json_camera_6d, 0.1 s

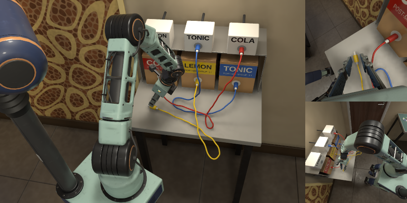R 7 -5 1439, -27 45 85, 49 -69 53, 32. Base. Camera 1960, -10 -65 -75
{"arm": {"position": [0.007, -0.005, 1.439], "rotation": [-0.826, -0.563, 0.036, 0.493, -0.691, 0.529], "gripper": 0.032}, "base": [0.000, 0.000, 0.000]}

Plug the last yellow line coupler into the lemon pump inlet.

{"arm": {"position": [0.009, 0.000, 1.441], "rotation": [-0.824, -0.565, 0.037, 0.496, -0.690, 0.527], "gripper": 0.032}, "base": [0.000, 0.000, 0.000]}
